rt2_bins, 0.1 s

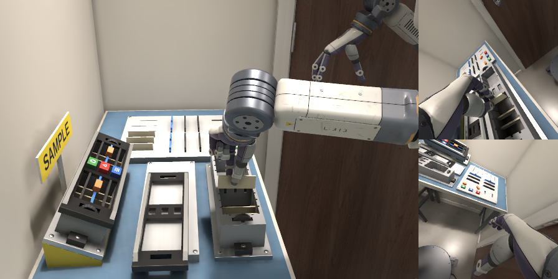R 332 43 138, -20 3 -98, 71 69 -13, 96, tips 15 -12 123, 21 106 124, 4 106 125, -13 107 122, -28 104 102. L 158 535 80, 9 6 -99, -86 51 -4, 0, tips 15 -40 124, 23 -53 126, 6 -54 125, -10 -43 56, -22 -42 51. Base. Camera -352 943 470, 74 -51 -44, -56 -83 1

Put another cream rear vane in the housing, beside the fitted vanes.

0 128 128 128 128 128 128 0 128 128 128 128 128 128 128 128 128 128 128 128 128 128 128 128 128 128 128 128 128 254 127 128 128 128 128 128 128 128 128 128 128 128 128 128 128 128 128 128
